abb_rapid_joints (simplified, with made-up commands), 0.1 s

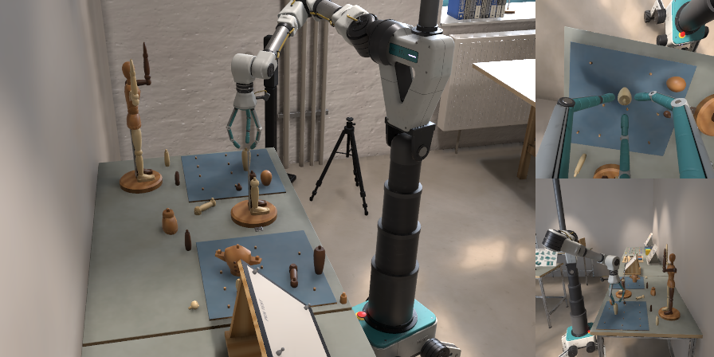R joints 51 102 -80 131 76 -63 -17, 302 -505 105, 0 0 -100, 64 77 0, 43, tips 0 -28 199, 24 14 199, -24 14 199. Torso joints 494. Base. Camera 1297 1287 1050, -46 -76 -47, -85 52 0
MoveAbsJ [50.6,102.5,-80.0,131.1,75.8,-63.4,-17.2], v10, fine, tool0;
g_MoveTo 43.4;
Set_thumb [0.0,-28.2,199.1];
Set_index [24.4,13.8,199.3];
Set_middle [-24.3,14.0,199.3];
Set_torso [494.2];
Set_base [0.0,0.0,0.0];

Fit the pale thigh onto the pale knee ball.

MoveAbsJ [49.0,100.9,-81.7,129.8,73.3,-61.1,-16.2], v100, fine, tool0;
g_MoveTo 27.6;
Set_thumb [0.0,-21.2,197.1];
Set_index [14.4,7.8,196.3];
Set_middle [-14.3,8.0,196.3];
Set_base [0.0,-0.2,0.0];
